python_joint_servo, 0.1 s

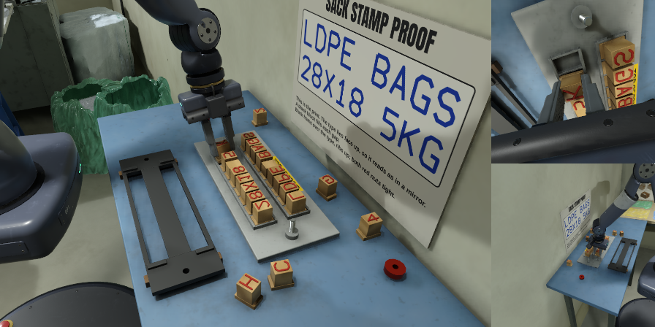R joints -17 36 105 -20 35 -69, 455 72 48, 15 -16 -98, 97 21 11, 25. Torso joints 480. Camera 387 -552 460, 15 80 -59, 98 -18 -1
arm.servo_j([-0.290, 0.628, 1.837, -0.350, 0.608, -1.199])
arm.gripper.move(0.025)
torso.move(0.480)

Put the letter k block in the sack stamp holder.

arm.servo_j([-0.240, 0.647, 1.799, -0.190, 0.645, -1.382])
arm.gripper.move(0.014)
